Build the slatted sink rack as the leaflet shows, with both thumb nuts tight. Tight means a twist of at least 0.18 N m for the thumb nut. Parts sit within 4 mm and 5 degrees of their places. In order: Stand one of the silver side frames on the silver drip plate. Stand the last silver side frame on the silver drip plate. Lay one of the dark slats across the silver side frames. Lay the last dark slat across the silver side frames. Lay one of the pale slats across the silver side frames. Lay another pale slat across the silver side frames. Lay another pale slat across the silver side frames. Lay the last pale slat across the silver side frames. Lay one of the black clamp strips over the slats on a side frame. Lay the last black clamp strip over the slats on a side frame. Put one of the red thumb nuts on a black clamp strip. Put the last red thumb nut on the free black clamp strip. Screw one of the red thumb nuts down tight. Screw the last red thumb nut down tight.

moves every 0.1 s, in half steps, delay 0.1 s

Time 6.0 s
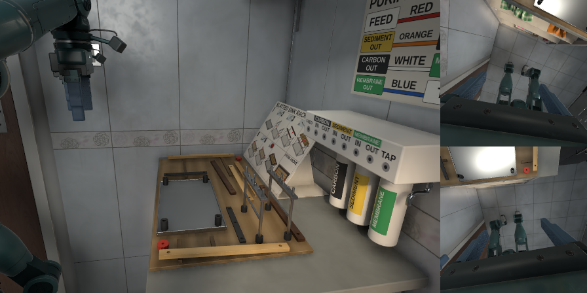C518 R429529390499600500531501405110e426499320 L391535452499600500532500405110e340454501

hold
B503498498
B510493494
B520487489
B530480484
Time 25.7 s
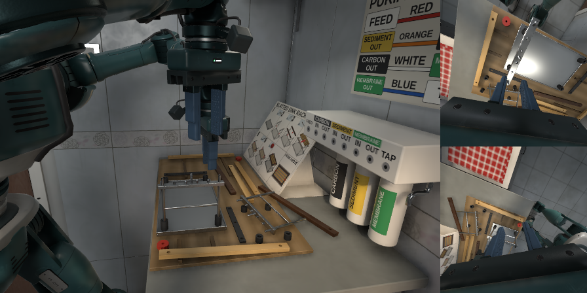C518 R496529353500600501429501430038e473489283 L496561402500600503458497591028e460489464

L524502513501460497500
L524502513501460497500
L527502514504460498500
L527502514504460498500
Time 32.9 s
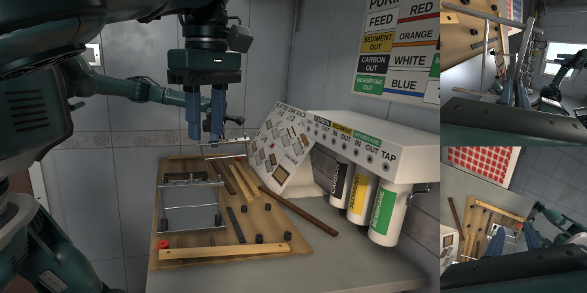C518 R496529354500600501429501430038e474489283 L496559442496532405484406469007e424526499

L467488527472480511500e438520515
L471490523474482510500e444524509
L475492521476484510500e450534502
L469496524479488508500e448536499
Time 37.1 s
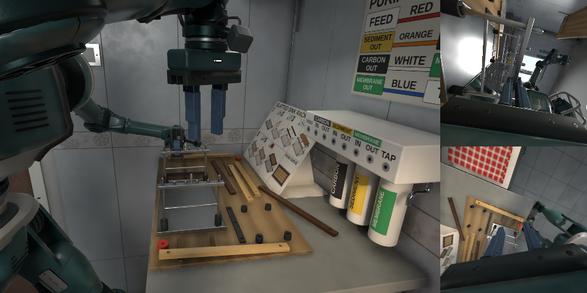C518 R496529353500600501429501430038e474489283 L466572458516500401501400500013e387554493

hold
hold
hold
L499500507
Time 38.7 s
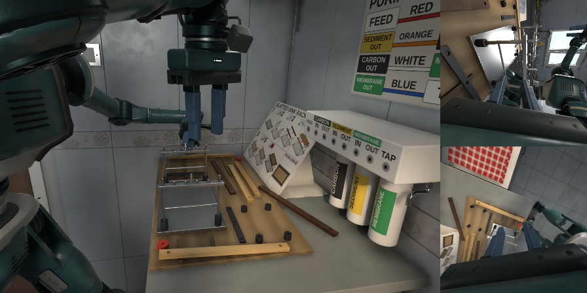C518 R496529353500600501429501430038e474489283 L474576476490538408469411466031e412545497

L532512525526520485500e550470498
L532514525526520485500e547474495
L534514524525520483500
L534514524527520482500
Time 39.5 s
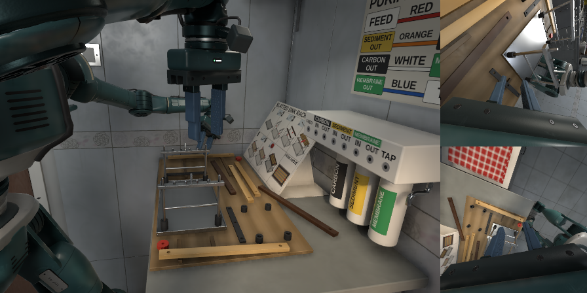C518 R496529353500600501429501430038e474489283 L487582486479572434438438452031e429537493

L528518522527520482500
L526518521527520482500
L525520519525522483500
L522520518525522483500
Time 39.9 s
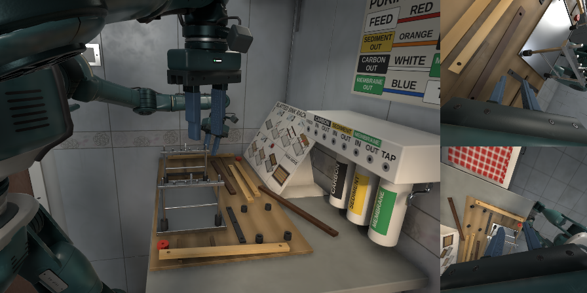C518 R496529353500600501429501430038e474489283 L493586491481586453423457452031e432535492

L520520519527520482500
L518522518527520482500
L516522514525520483500
L513524514526520485500
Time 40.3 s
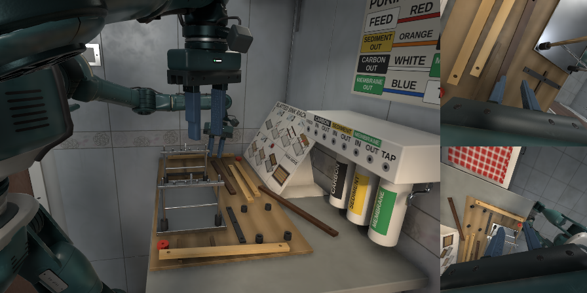C518 R496529353500600501429501430038e474489283 L498590495487596474411477460031e432536493

L511524513526520485500
L510522511523518484500
L506518508520514486500
L502514504514510491500
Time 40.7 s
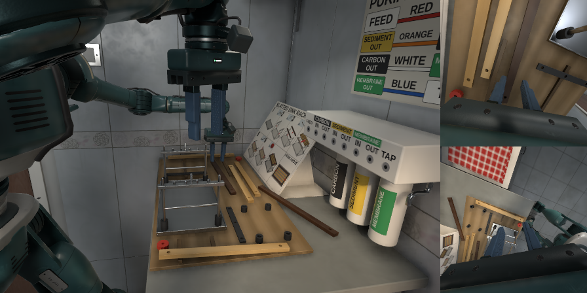C518 R496529353500600501429501430038e474489283 L500595497496600494404495471031e427537494

L501506502
hold
hold
hold
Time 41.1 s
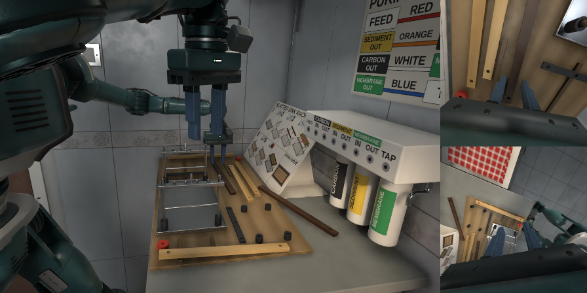C518 R496529353500600501429501430038e474489283 L501597498500600500403500475031e426537495

L500510496
L501522493
L500524496
L501520497
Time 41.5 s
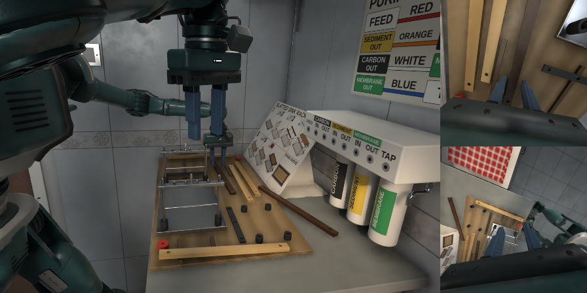C518 R496529353500600501429501430038e474489283 L501601497500600500403500475031e426538495

L499518498
L499516498
L500510500
hold
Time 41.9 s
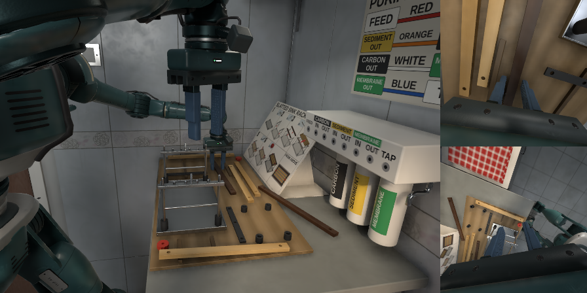C518 R496529353500600501429501430038e474489283 L501604497500600500403500475031e426540494

hold
L500500500499500498469
hold
hold
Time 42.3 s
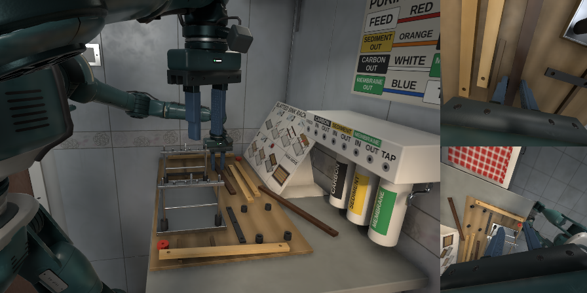C518 R496529353500600501429501430038e474489283 L501604497501600500403501475022e426540494

hold
hold
hold
L500476500
L499448498
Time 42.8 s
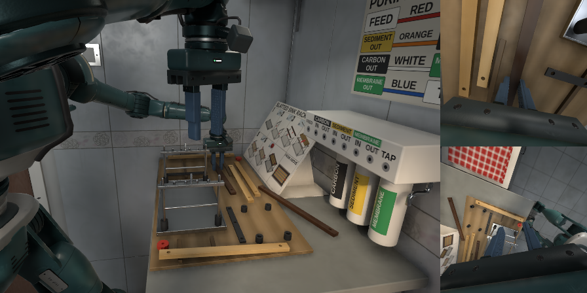C518 R496529353500600501429501430038e474489283 L501604497500600500403500475019e426540494

L498420496
L497404495
L492398488
L485402483
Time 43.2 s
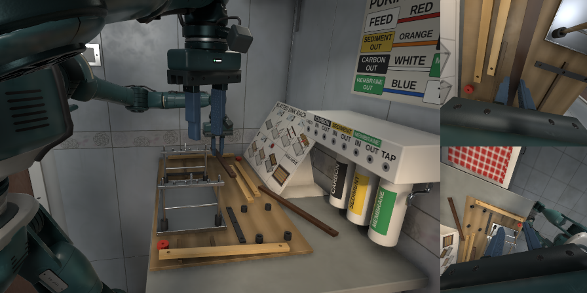C518 R496529353500600501429501430038e474489283 L500585496501600500403501475019e425534497

L481414474
L475426468499502503500
L470438461
L465452455
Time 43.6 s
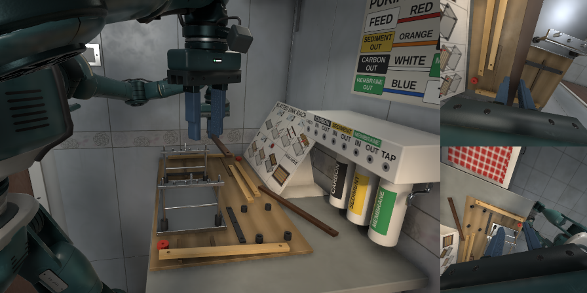C518 R496529353500600501429500430038e474489283 L494565488500600500403500476019e422528500

L460466446500502500500
L455480440
L448492430498504501500
L442498422
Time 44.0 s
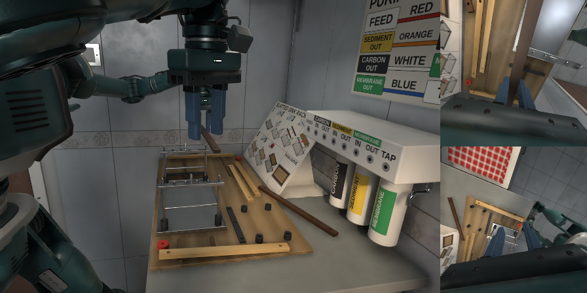C518 R496529353500600501429500430038e474489283 L484560475500600501402501478019e417526502

L439500416498502501500
L437502415499504503500
L437502415e498500501
L439504416498504501500e505502497
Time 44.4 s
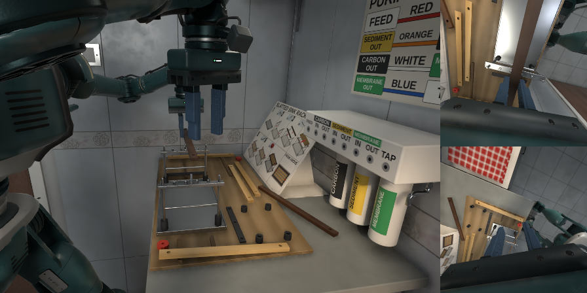C518 R496529353500600501429500430038e474489283 L470560457500600501402500480019e415526502

L444506421e512500497
L450512429498502501500e516496497
L466516452
L483518475
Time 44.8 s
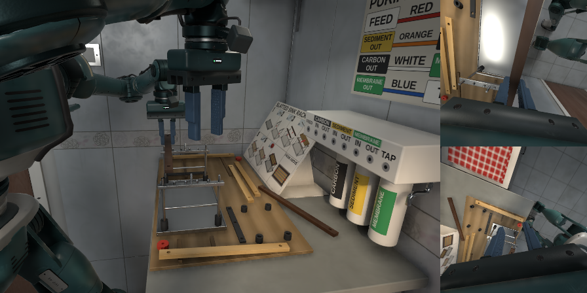C518 R496529353500600501429500430038e474489283 L460562443500600501402500482019e417526502

L494512492
L499504498
hold
hold
L500502500498502501500
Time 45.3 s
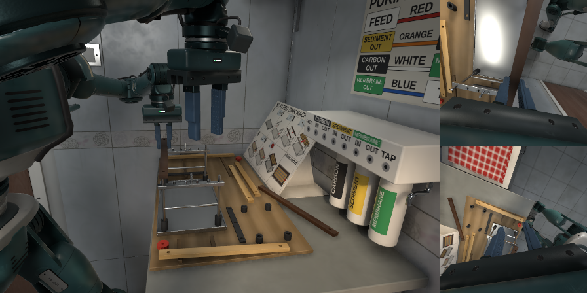C518 R496529353500600501429501430038e474489283 L459563441500600500402500482019e417527501

L499506498496502500500
L498508496495502498500
L499510498495500498500
L500510500497500499500
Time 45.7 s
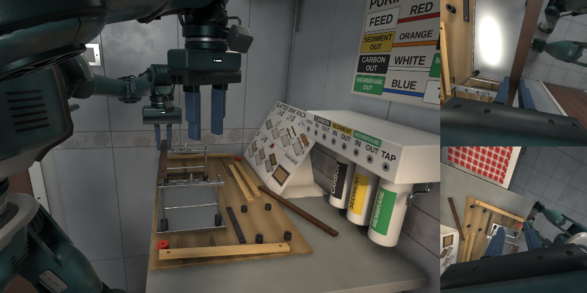C518 R496529353500600501429501430038e474489283 L458565441500600497401500483019e415527502

L500508500
L499510498
L500508500
L500502504
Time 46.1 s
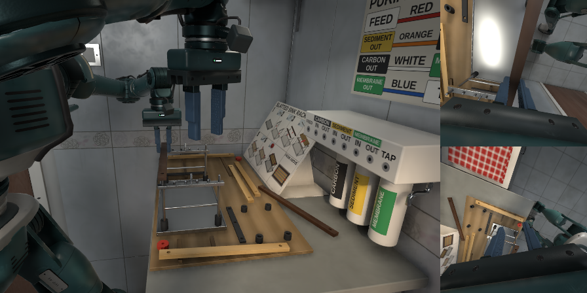C518 R496529353500600501429501430038e474489283 L458567441500600497401500483019e415527502

L500502504503500501500
L501504502505500502500
L500508500507500501500
L500510500
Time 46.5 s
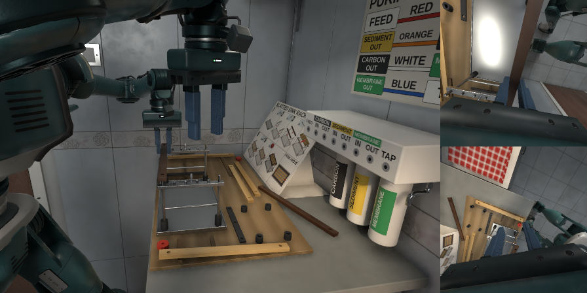C518 R496529353500600501429501430038e474489283 L458567441500600498402499483019e415527502

L500512500
L500512500
L501512502
L500500500500500500500
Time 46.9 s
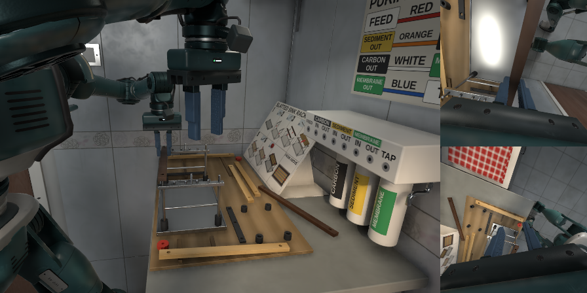C518 R496529353500600501429501430038e474489283 L458569441500600499402500483019e415528502

hold
hold
L500500500
hold
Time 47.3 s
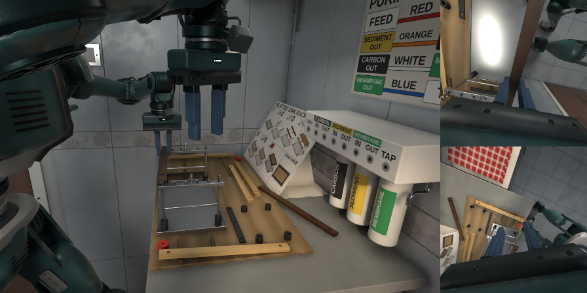C518 R496529353500600501429501430038e474489283 L458569441500600500402500483019e415528502

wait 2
L500504500
L500508500
L500512500501500502500
L500514500
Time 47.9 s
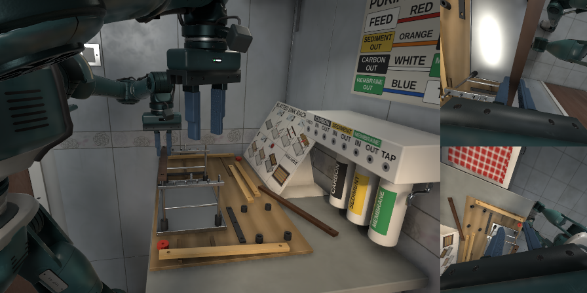C518 R496529353500600501429501430038e474489283 L458569441500600500402500483019e415528502

L501500502500500500500
hold
hold
hold
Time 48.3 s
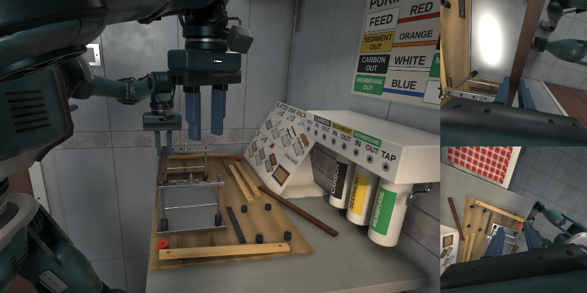C518 R496529354500600501429500430038e474489283 L458569442500600500402500482019e415528502

hold
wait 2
L499502498503502501500
L499502498505502502500
L500504500505500502500
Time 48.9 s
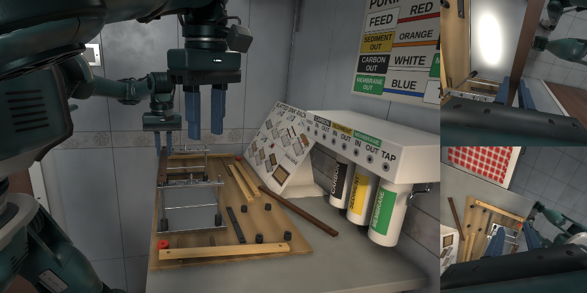C518 R496529353500600501429501430038e474489283 L458570441499600502401499483019e417529501

L500504500505500502500
L500504500507500501500
L502504499
L500502500503500501500
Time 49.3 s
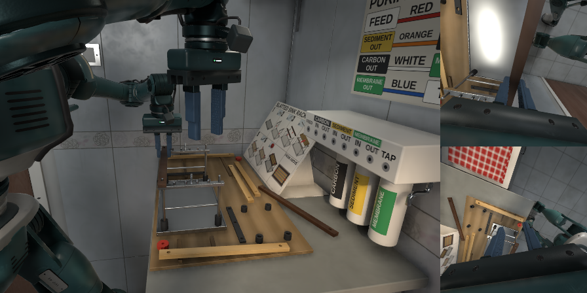C518 R496529353500600501429501430038e474489283 L458570441498600506401499483019e419530500

hold
hold
L500500500500500500514
L500500500500500500513
hold
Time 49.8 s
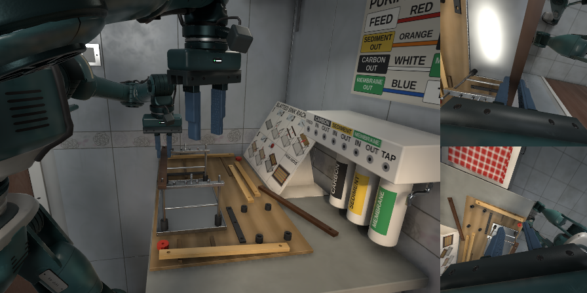C518 R496529353500600501429501430038e474489283 L458571441498600507401499483019e419531500

hold
L500494500
L499478498e507482501
L506466499e512472503
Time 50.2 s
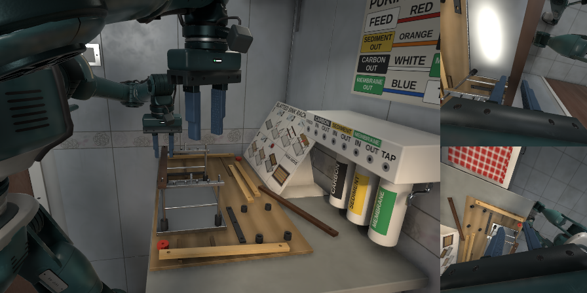C518 R496529353500600501429501430038e474489283 L458570442498600507401499483032e420530500

L525472501501494497500e518476500
L550486502500486496500e526484494
L580496505499480494500
L602500508500476491500e550496476
